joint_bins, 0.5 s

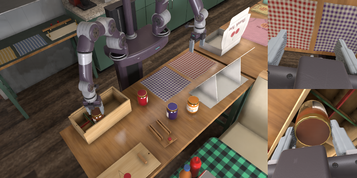R joints 60 30 27 99 -1 24 -20, 248 -512 162, -1 0 -100, -63 -77 0, 67. L joints 16 6 17 126 0 31 -16, 328 262 283, 0 0 -100, 0 -100 0, 94. Torso joints 806. Base. Camera 1033 -702 1092, -60 36 -71, 60 79 -10

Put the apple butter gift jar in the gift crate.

130 146 134 118 128 114 127 155 128 128 128 128 128 128 128 255 128 128 128 128
